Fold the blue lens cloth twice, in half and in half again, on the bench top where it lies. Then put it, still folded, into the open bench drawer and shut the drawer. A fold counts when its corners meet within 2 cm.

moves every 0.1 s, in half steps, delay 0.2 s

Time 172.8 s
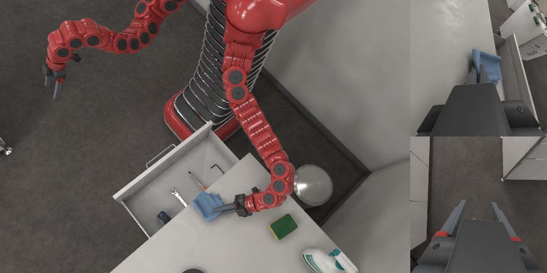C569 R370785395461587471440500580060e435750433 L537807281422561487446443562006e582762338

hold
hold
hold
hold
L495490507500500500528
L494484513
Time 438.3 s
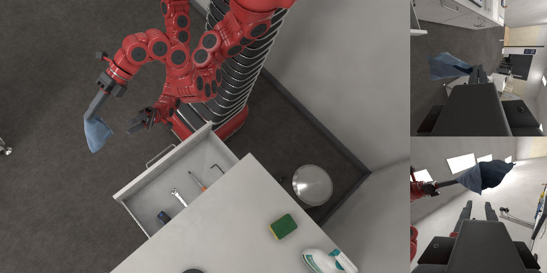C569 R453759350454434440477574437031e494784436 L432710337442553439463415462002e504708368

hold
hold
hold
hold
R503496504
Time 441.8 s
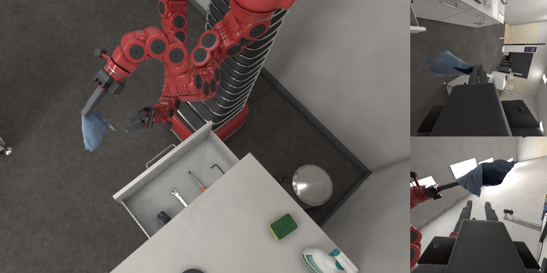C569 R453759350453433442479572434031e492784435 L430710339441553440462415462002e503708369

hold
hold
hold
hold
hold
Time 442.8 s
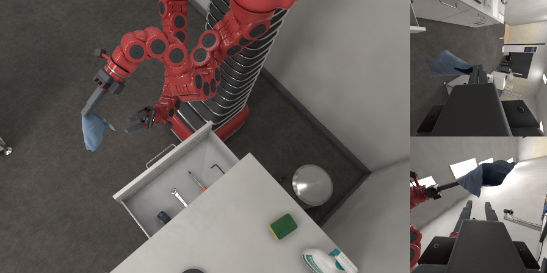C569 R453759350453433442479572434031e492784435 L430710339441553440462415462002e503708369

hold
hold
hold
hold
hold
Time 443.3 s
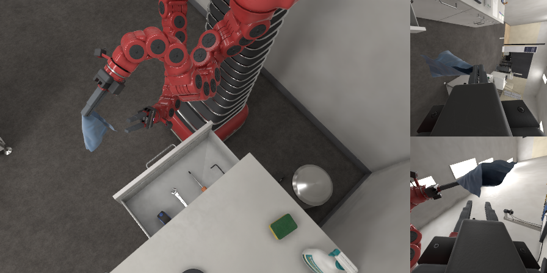C569 R453759350453433442479572434031e492784435 L430710339441553440462415462002e503708369

hold
R489484491
R477470481
R468460474
R468460474
R475466477
R481472480
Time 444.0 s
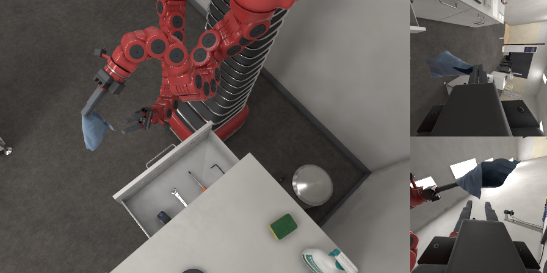C569 R450755348453433443479572434031e489782433 L430710339441553440462415462002e503708369

R486474484
R486474484
R486474484
R488478484
R492484489
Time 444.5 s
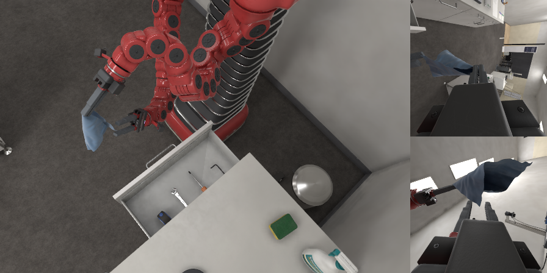C569 R445749343453433443479572434031e483777429 L430710339441553440462415462002e503708369

hold
hold
hold
R501496504
hold
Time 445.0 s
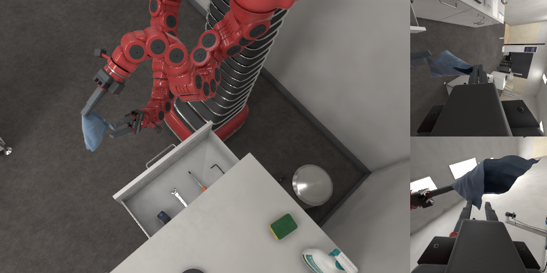C569 R443746341453433442479572434031e481775427 L430710339441553440462415462002e503708369

hold
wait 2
R501496504500500500496
hold
hold
R503498504
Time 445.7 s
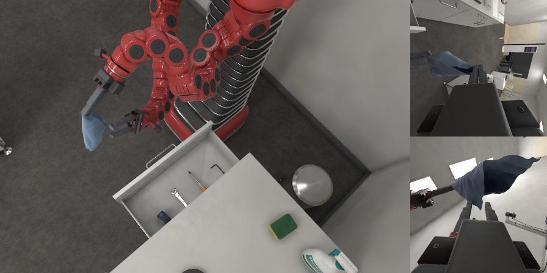C569 R443746341453433442479572434031e481775427 L430710339441553440462415462002e503708369

R503498504498500500496
hold
R500496502500500500496
hold
R501496504500500500496
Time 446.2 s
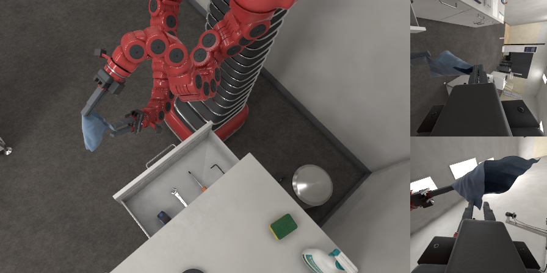C569 R443746341453433443479572433019e481775427 L430710339441553440462415462002e503708369

hold
R503498504500500500496
hold
R501496504500500500497
hold
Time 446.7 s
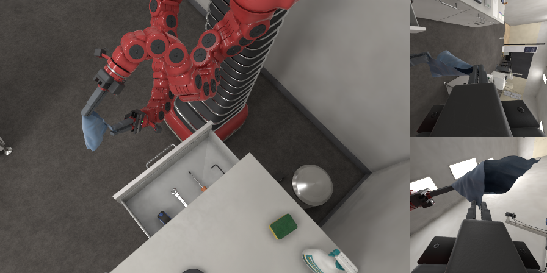C569 R443746341453433443479572434011e481775427 L430710339441553440462415462002e503708369

R501498504500500500497
R500498502
hold
hold
hold
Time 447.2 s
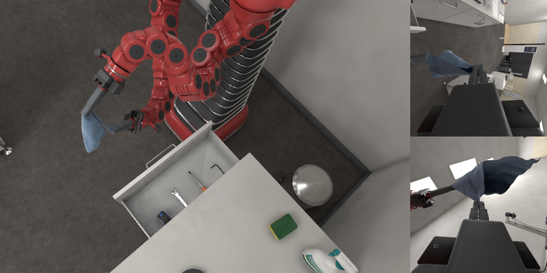C569 R443746341453433443479572434002e481775427 L430710339441553440462415462002e503708369

R503496504500500502506
hold
hold
hold
hold
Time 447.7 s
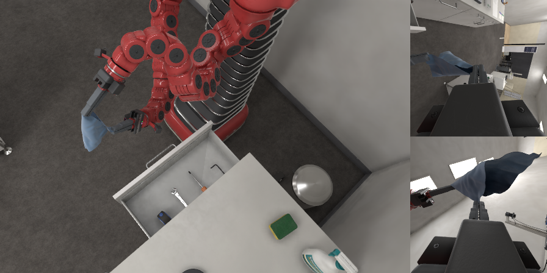C569 R443746341453433442478572434002e481775427 L430710339441553440462415462002e503708369

hold
hold
hold
hold
hold
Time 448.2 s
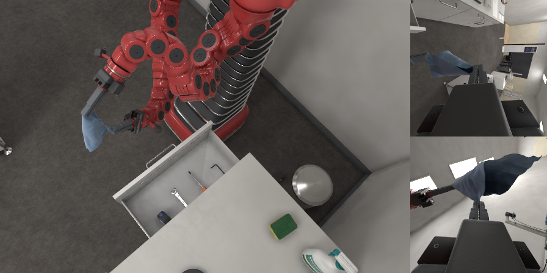C569 R443746341453433442478572434002e481775427 L430710339441553440462415462002e503708369

hold
hold
hold
hold
hold
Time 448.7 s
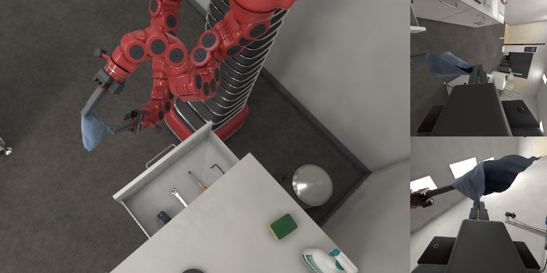C569 R443746341453433442478572434002e481775427 L430710339441553440462415462002e503708369

hold
hold
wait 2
R512500496501486492500 L522504485498498500500
R521500491502472484500 L544510466498496500500
R528500486505464477500 L564516451
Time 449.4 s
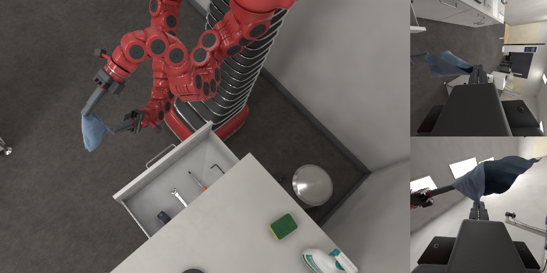C569 R443746341453433442478572434002e481775427 L430710339441553440462415462002e503708369

R528502484507462477500 L567518446502496502500
R528506482511462476500 L567518446502496500500
R526508484511462474500 L564518449500496500500e568512467
R528508486510464472500 L564518449500496500500e573510470
R529504488508464473500 L566518449500496500500
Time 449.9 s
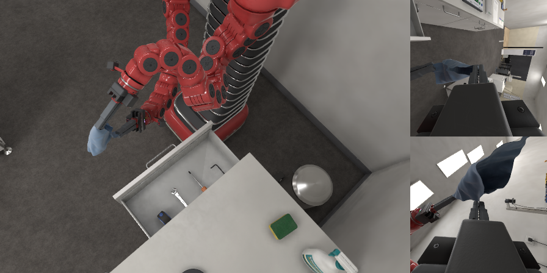C569 R448747337460441430504575434002e492775431 L442714329442553438464415461002e515711361

R535502487507464475500 L566518451500496500500
R537502487507464475500 L566518451500496500500
R540502484507462475500 L567520455500496500500
R543498486505462475500 L569520456500496500500
R546500486505462475500 L569520458500496500500
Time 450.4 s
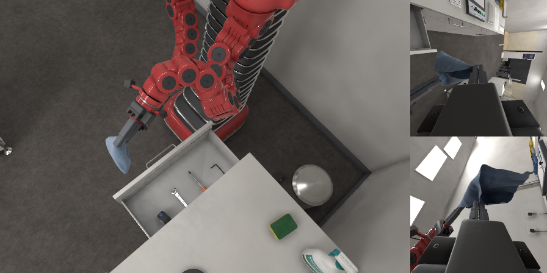C569 R454749333472453416536576445002e499777434 L455718318444553436465415461002e530713355

R549500487507462475500 L571520460500496500500
R555502489509462475500 L576522462500496500500e576518498
R557502488511464476500e481506509 L580524465e581518503
R565506487517466477500e484504504 L590526466498498500500e592522508
R571506486521466479500e482512504 L600534464e599532513
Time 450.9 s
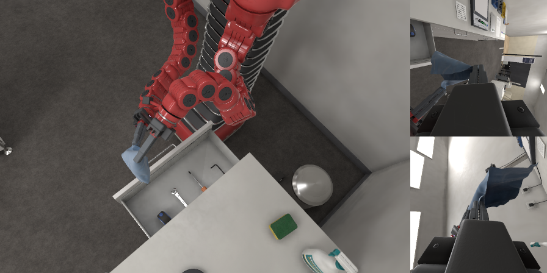C569 R464750329489461409562569463002e496779436 L470723308447553434466415459002e545718352

R573500486524468481500e490498499 L610534465
R579502487523468479500e499488494 L613536469
R583504489523468479500 L616536474498500502500
R585506488526468480500 L614538478
R589508490526468482500 L616540480
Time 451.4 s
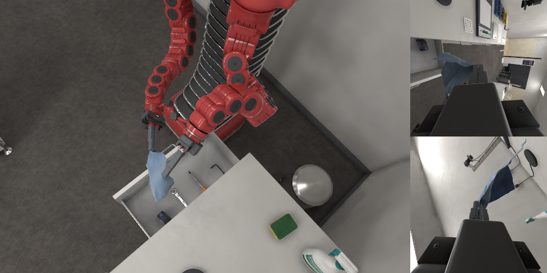C569 R479751326507475403579561490002e494779437 L491731299447553433467415459002e566723355

R592508492528468482500 L615538482
R594508495526468480500 L617538482498500500500
R593506500526468480500 L617538486
R597504503526466480500 L620536490496500501500e567538549
R596504509526466482500 L619534496
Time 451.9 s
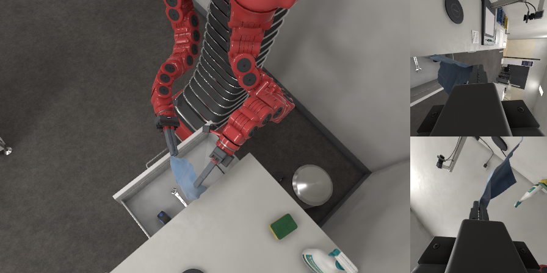C569 R498753323526491404586548519002e499773433 L516739294446552433468414460002e586732364

R599504513526466482500 L618532504
R597504519524468483500 L616530510498498500500
R600504525520476487500 L614528519498498502500
R605504530515482492500e545490508 L610526525
R608504536510488497500 L607522532
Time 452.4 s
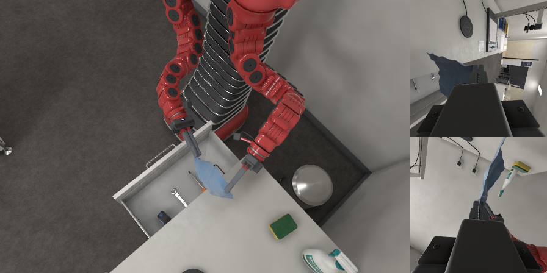C569 R518755323547503412583530546002e504766428 L542747292446550432468413461002e600741374

R604502540508492499500 L606518536498500500500
R603504547506492499500 L604516540
R602504551508492499500 L603514545498500502500
R602504553508492499500 L601514549498500500500
R598502555508492499500 L600514551498500500500
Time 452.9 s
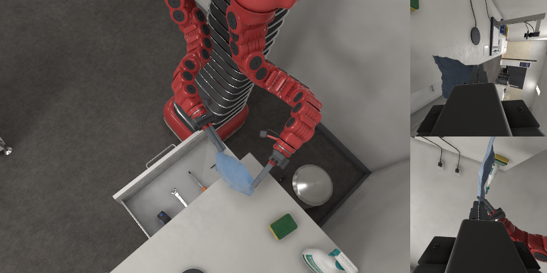C569 R541756330556509418579522557002e516764433 L565753298446549431470413462002e609748385

R598502555506492499500 L598512551
R599506557508492499500e557492547 L600512551498500502500
R601508557508492499500e553494547 L600514553
R601506559508492499500e544506544 L600514553498500500500
R599504557508492497500e540504545 L600514553498500500500
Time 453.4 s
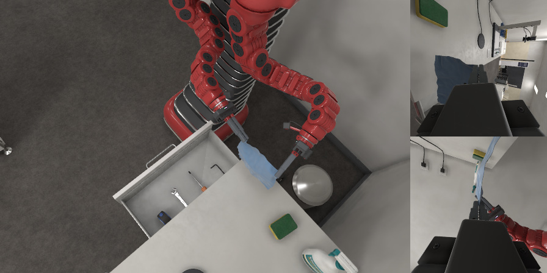C569 R562758341561514422576519562002e531761442 L587756308445547431471412463002e617752396

R594504556506494497500 L594514550
R566502540504496497500 L565508536
R533500522502498500500
hold
L500498500500500500500
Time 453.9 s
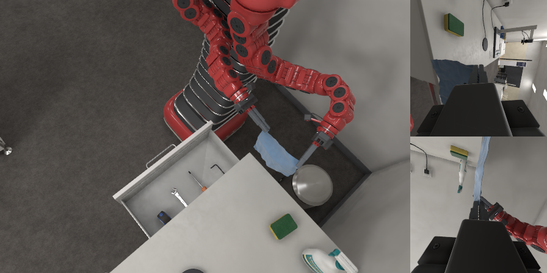C569 R583760352565517426573514567002e540761451 L607759318445545430472411465002e625752404

hold
hold
hold
hold
L498496502
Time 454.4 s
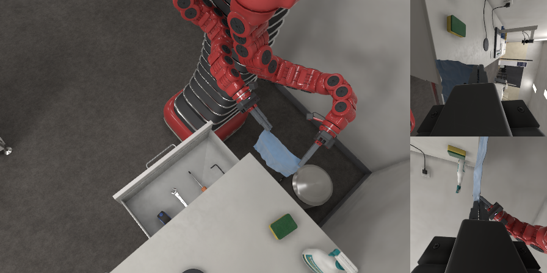C569 R584759353565517426573514567002e541761452 L609760319445545430471411465002e625752404

R496498503
hold
L498498502
hold
hold
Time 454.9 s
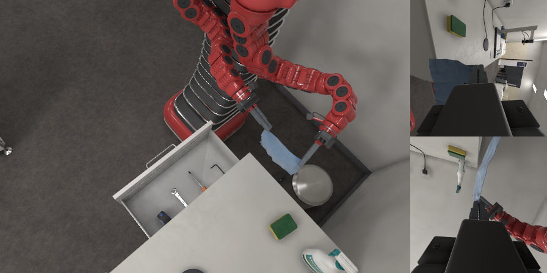C569 R583759353565517426573514567002e541761452 L608760319445545430471411465002e625752404

hold
R500498502
hold
hold
hold
